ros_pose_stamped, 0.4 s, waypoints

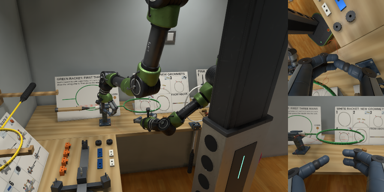R 414 98 911, 92 -30 -24, -28 -95 10, 29, tips 0 -23 130, 12 22 131, -12 22 131. L 510 268 914, -28 -18 -94, 79 51 -34, 0, tips 0 4 128, 12 -4 131, -12 -4 131. Base. Camera -555 660 1561, 79 -45 -42, -49 -87 3
right_pose: {position: {x: 0.4143, y: 0.0976, z: 0.9111}, orientation: {x: 0.783, y: -0.083, z: 0.604, w: 0.126}}
right_gripper: {position: 0.0288}
right_thumb: {thumb_x: 0.0000, thumb_y: -0.0235, thumb_z: 0.1296}
right_index: {index_x: 0.0115, index_y: 0.0224, index_z: 0.1306}
right_middle: {middle_x: -0.0115, middle_y: 0.0225, middle_z: 0.1308}
left_pose: {position: {x: 0.5095, y: 0.2682, z: 0.9136}, orientation: {x: -0.469, y: -0.867, z: 0.149, w: 0.081}}
left_gripper: {position: 0.0000}
left_thumb: {thumb_x: 0.0000, thumb_y: 0.0037, thumb_z: 0.1285}
left_index: {index_x: 0.0115, index_y: -0.0038, index_z: 0.1308}
left_middle: {middle_x: -0.0115, middle_y: -0.0037, middle_z: 0.1309}
base: {forward: 0.0000, left: 0.0000, turn_left: 0.000}

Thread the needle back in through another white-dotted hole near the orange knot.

right_pose: {position: {x: 0.4142, y: 0.0976, z: 0.9111}, orientation: {x: 0.783, y: -0.083, z: 0.604, w: 0.126}}
right_gripper: {position: 0.0289}
right_thumb: {thumb_x: 0.0000, thumb_y: -0.0236, thumb_z: 0.1290}
right_index: {index_x: 0.0115, index_y: 0.0220, index_z: 0.1303}
right_middle: {middle_x: -0.0115, middle_y: 0.0223, middle_z: 0.1301}
left_pose: {position: {x: 0.5072, y: 0.2572, z: 0.8976}, orientation: {x: -0.515, y: -0.840, z: 0.146, w: 0.090}}
left_thumb: {thumb_x: 0.0000, thumb_y: 0.0008, thumb_z: 0.1267}
left_index: {index_x: 0.0115, index_y: -0.0015, index_z: 0.1295}
left_middle: {middle_x: -0.0115, middle_y: -0.0013, middle_z: 0.1294}
base: {forward: -0.0001, left: 0.0000, turn_left: 0.000}
